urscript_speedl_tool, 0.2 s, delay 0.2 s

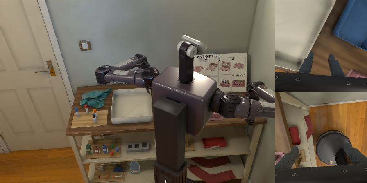R 554 1295 1206, 0 100 1, 0 1 -100, 110. L -10 1262 1560, 18 98 11, 89 -21 40, 36. Base. Camera 1440, -5 63 78, 100 9 0

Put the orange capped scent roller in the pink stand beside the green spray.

speedl(in_tool([0.000, 0.000, 0.000, 0.00, 0.00, 0.00]), a=5) # right
rq_move(0) # right
speedl(in_tool([0.110, -0.228, -0.060, 0.12, 0.01, -0.27]), a=5) # left
rq_move(169) # left
set_base([0.000, 0.000, 0.00])
